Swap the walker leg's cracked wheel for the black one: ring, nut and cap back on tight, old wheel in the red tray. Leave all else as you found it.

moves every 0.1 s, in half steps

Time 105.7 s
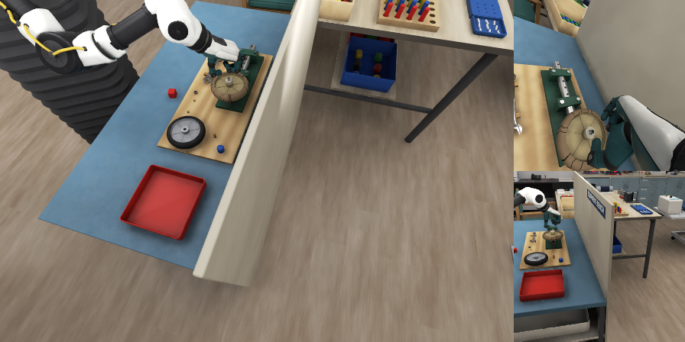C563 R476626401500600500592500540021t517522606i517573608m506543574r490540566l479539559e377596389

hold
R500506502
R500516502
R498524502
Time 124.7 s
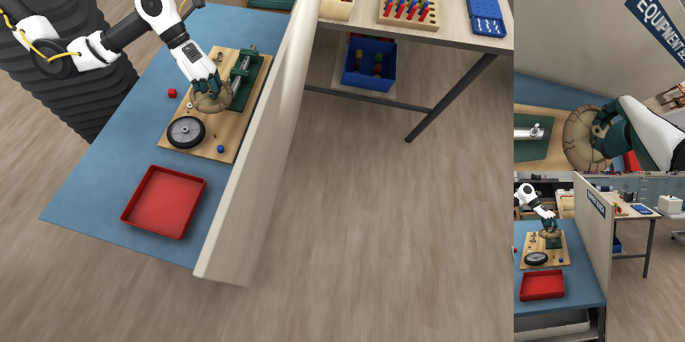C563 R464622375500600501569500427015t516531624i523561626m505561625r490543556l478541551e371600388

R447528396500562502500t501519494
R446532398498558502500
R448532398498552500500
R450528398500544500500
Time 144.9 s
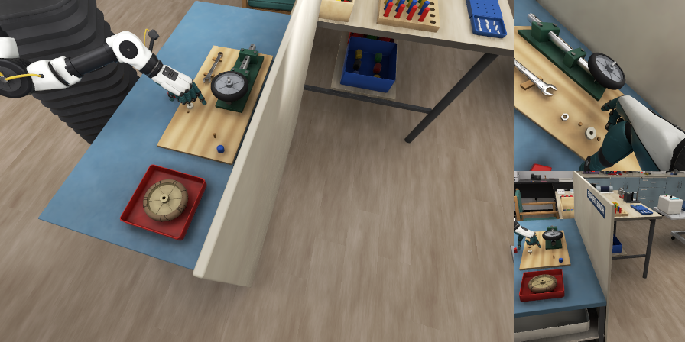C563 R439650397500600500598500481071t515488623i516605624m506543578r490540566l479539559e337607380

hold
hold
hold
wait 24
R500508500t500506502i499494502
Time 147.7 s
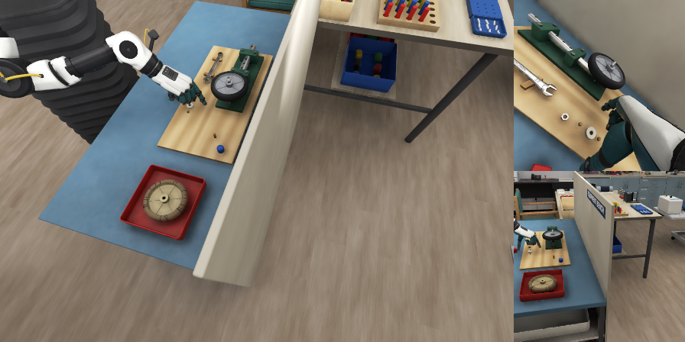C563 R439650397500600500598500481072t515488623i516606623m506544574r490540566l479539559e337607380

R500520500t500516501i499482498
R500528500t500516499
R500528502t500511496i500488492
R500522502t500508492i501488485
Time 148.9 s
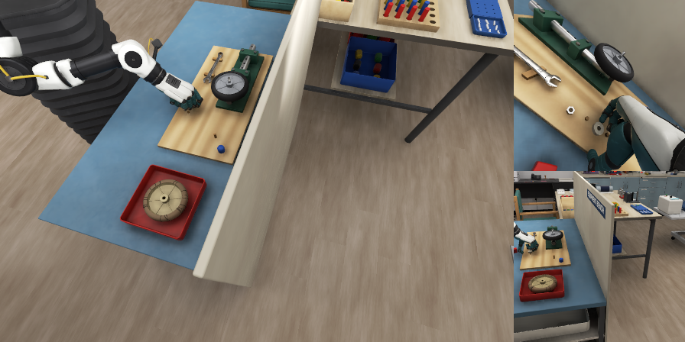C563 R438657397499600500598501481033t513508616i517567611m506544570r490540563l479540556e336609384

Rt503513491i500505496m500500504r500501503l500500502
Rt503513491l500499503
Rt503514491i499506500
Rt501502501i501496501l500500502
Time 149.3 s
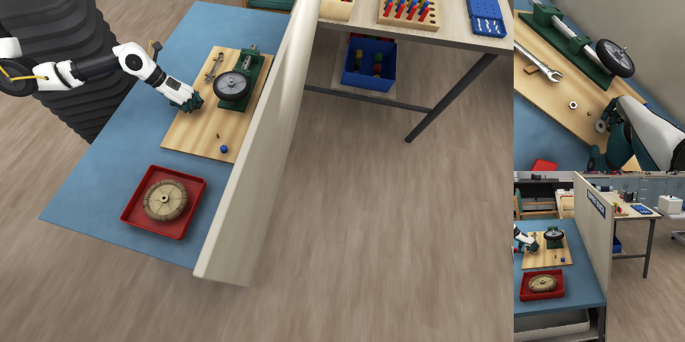C563 R438659396499600500598501481028t515514609i517572607m506544574r490541565l479539559e336610385

Rt501498503i501495501
Rt500497503i500495500
Ri500495500
Rt501499501i501495500
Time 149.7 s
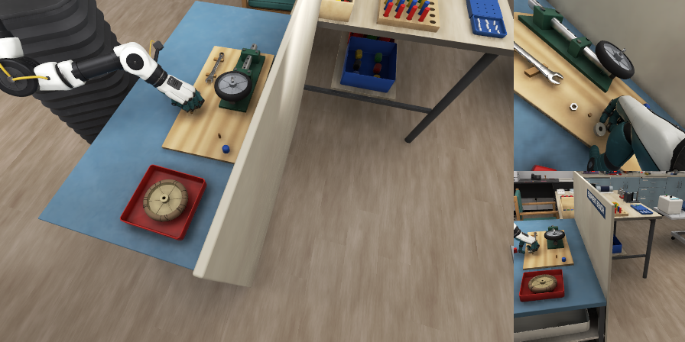C563 R439658397500600500598500481028t514512612i517566608m506544574r490541566l479539560e336610385

Ri501495500
Ri501494499
Ri500495500
Ri500495500
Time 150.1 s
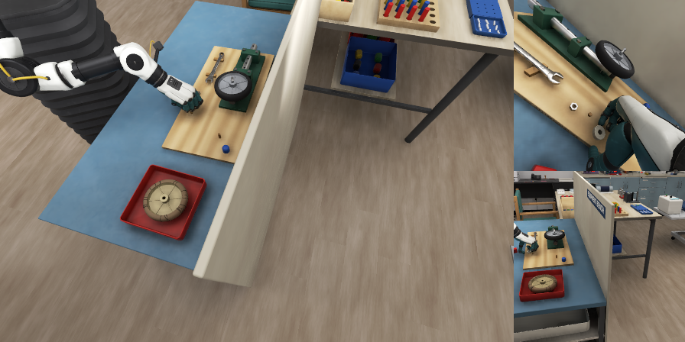C563 R439659397500600500598500481025t515511612i519559608m506544574r490541566l479539560e336610385

Ri500495500
Ri501495500
Ri501495500
Rt500504498i500499499
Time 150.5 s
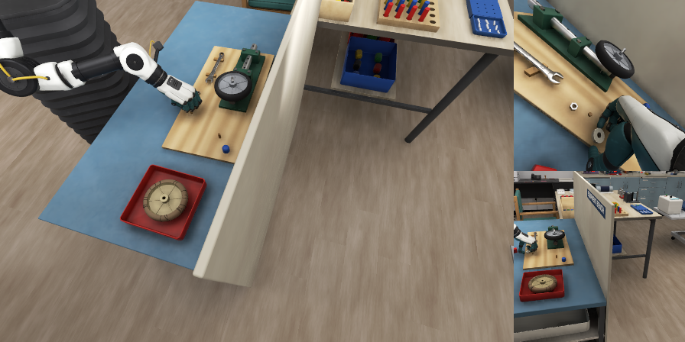C563 R439659397500600500598500481022t515511612i519553608m506544574r490541566l479539560e336610385

Rt500507498i500498498m500500498r500500498l500500498
Ri500499498m500500497r500500497l500500497
Rm500500497
Rm500500497r500500497l501500497
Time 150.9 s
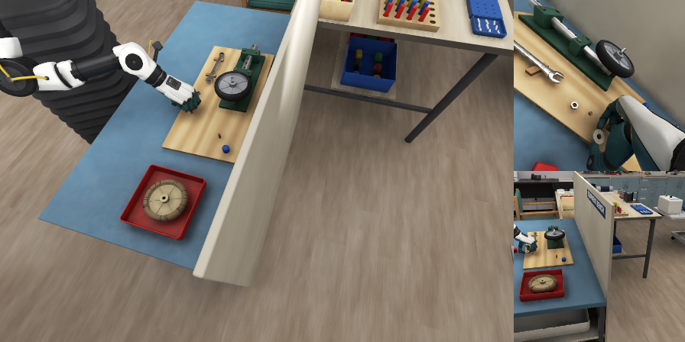C563 R438659397500600500598500480017t516515611i519552606m506544571r490541563l479539557e335610385

Rm500500497r500500497
R504496501m500500497l501501498
R504492501m500500497r499500497l500501498
R504486503m500500497
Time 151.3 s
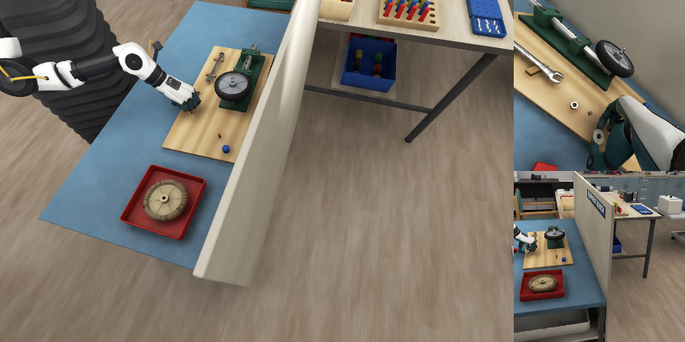C563 R438658397500600500598500480017t516515612i519552606m506544567r490541560l479540554e335610384

R506480503m500500497r500501498l500501498
R506476503
R502476502t500501498i500498499l500501499
R498480502t501505495i501493498r499501499
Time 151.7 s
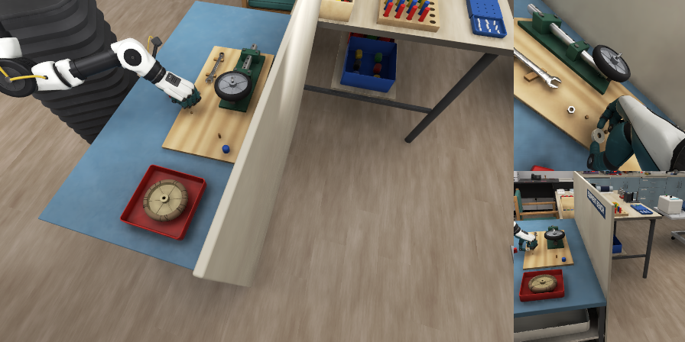C563 R439654397500600500598500480016t516517610i519553607m506544564r490541558l479541552e336609383

R500484502
R500490502
hold
Rt499502499i502492495
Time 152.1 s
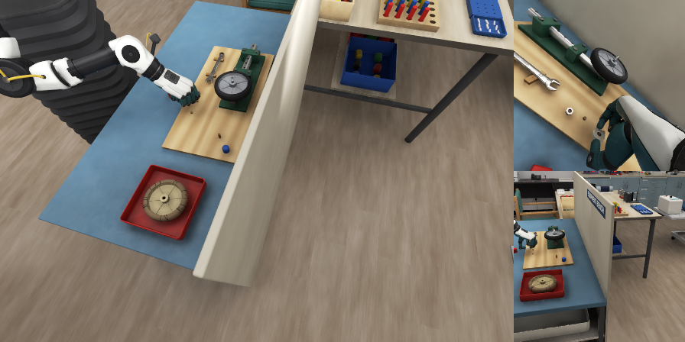C563 R439653397500600500598500481014t517520607i519553609m506544564r490542557l478541552e337608381

hold
hold
R500486502
R504472503
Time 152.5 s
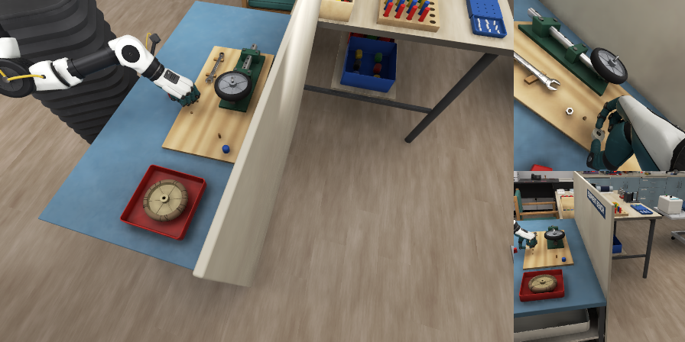C563 R439652397500600500598500481013t516520607i521552609m506544564r490542557l478541552e337608381

R514450502
R526430504
R549418508
R571418510
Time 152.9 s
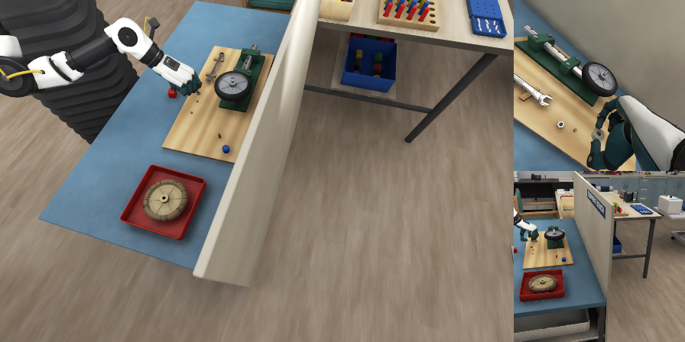C563 R445639397501600500598500481013t516520607i521552609m506544564r490542557l478541552e344605378

R587424511
R595434512
R599450515
R597462514
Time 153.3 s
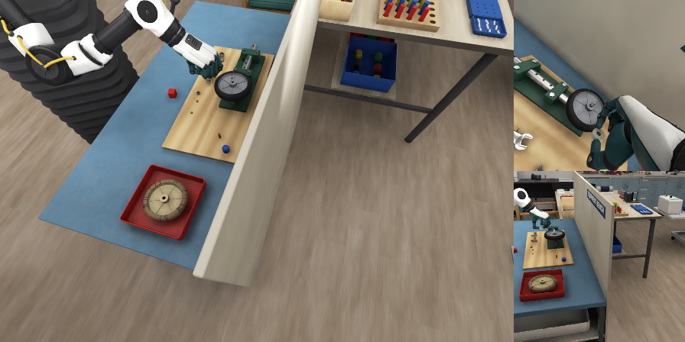C563 R465626399500600501598500481013t516520607i521552609m506544564r490542557l478542552e366604391

R581478512
R559492508
R534504506
R511510504
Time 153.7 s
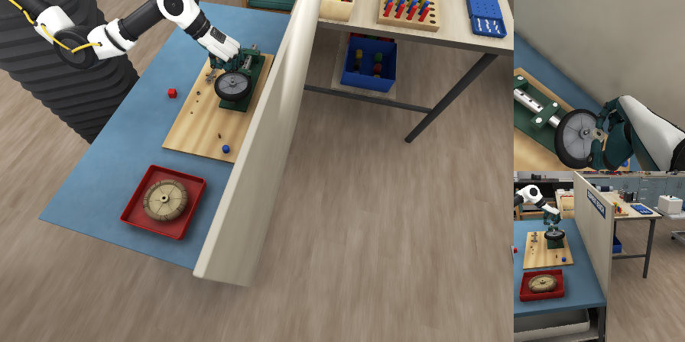C563 R479624401500600501598501481013t516520607i521552609m506544564r490542557l478542552e379601402

R500508502
hold
hold
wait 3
R496496501
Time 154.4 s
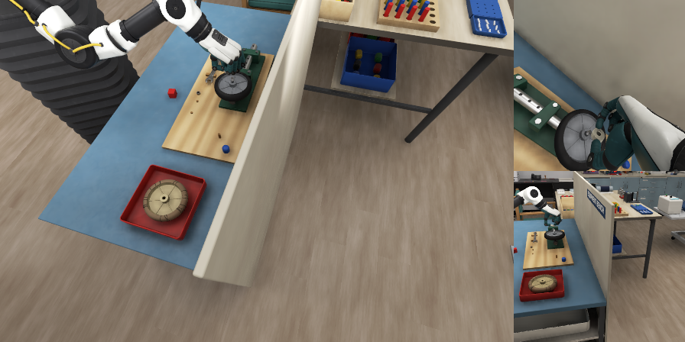C563 R479625401500600500598500481013t516520607i521552609m506544564r490542557l478542552e378601402

hold
hold
hold
R504504503
R509514506
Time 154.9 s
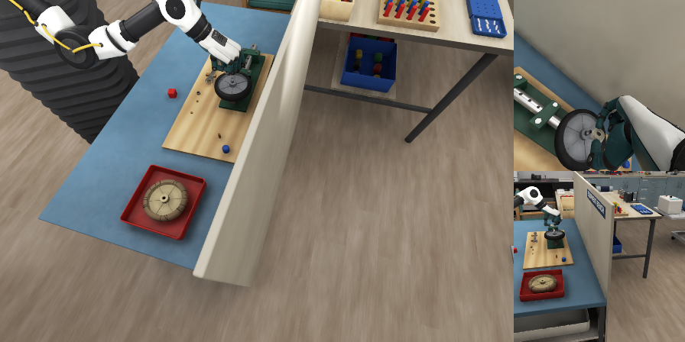C563 R479626401500600500598500481013t516520607i521552609m506544564r490542557l478542552e378602403

R509518506
R504518503
R500514502
R498510502
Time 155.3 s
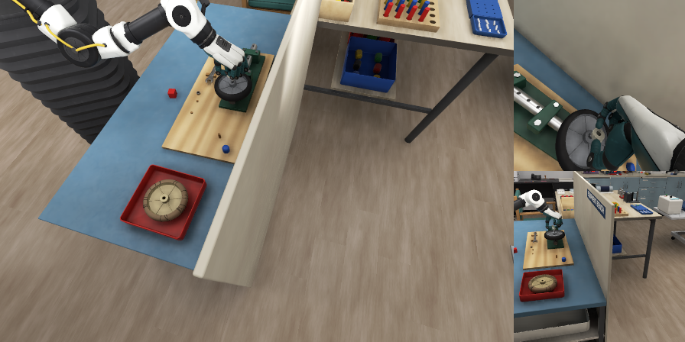C563 R481630401500600500598500481013t516520607i521552609m506544564r490542557l478542552e379602405

R498506502
R496508501
R496508501
R496508501
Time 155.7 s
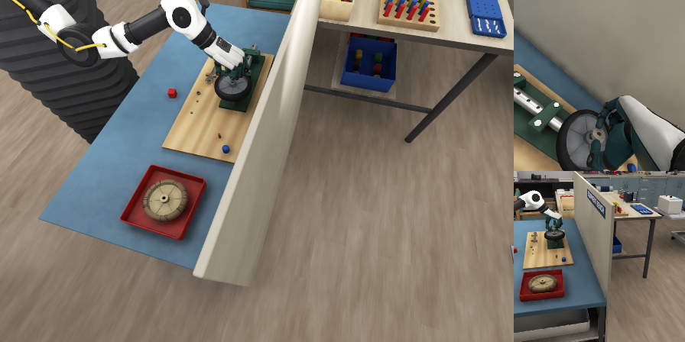C563 R481631401501600500598499481013t516519607i521552608m506544564r490542557l478542552e379602405

hold
hold
R496498501
R496492501
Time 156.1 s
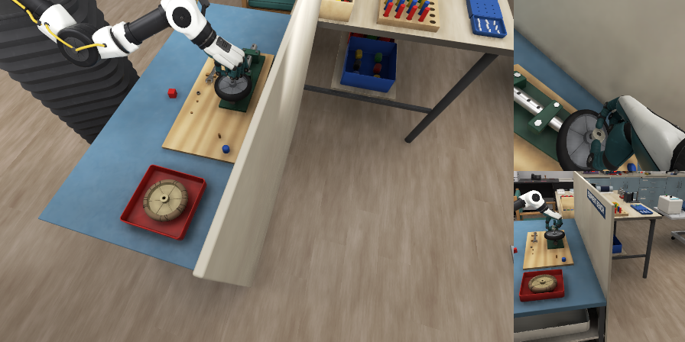C563 R481631401500600500598500481014t516519607i521552608m506544564r490542557l478542552e379602405

R496492499
R496494497
R496498499
R496504499
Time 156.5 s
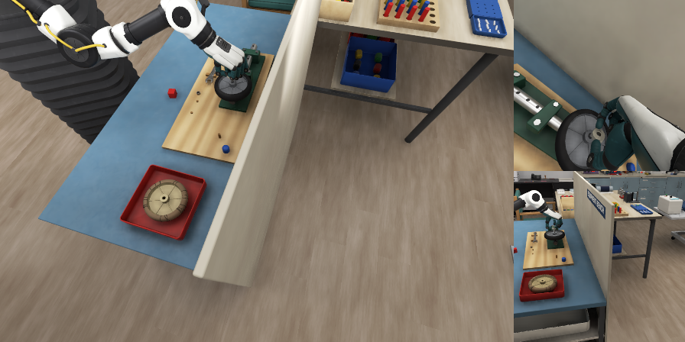C563 R481630401500600500598500481013t516519607i521552609m506544564r490542557l478542552e379602404

R498508502
R496510501
hold
hold
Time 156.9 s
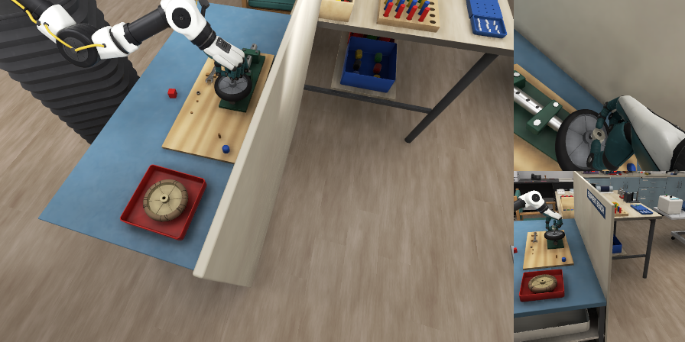C563 R481631401501600500598499481014t516519607i521552608m506544564r490542557l478542552e379602404

R496498499
R496492499
R496492497
R496494497
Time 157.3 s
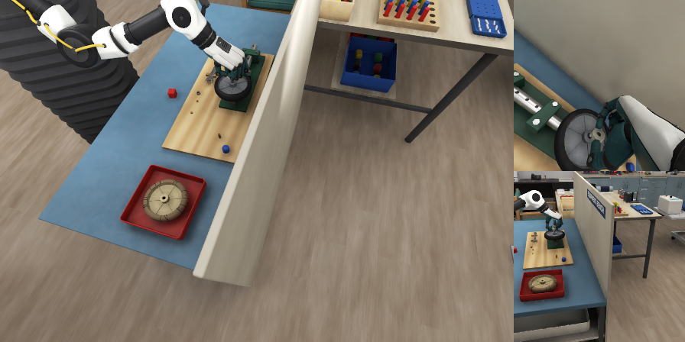C563 R481630400500600500598500481014t516519607i521552609m506544564r490542557l478542552e379602404

R496500499
R496504501
R496508501
R496510501
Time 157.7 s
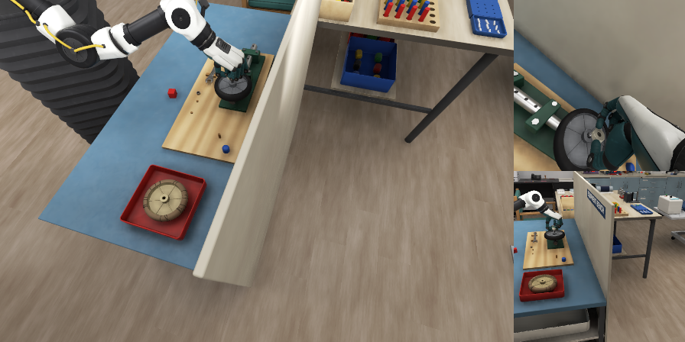C563 R481631400501600500598499481014t516519607i521552608m506544564r490542557l478542552e378602404

R496510501500500502500
hold
hold
hold
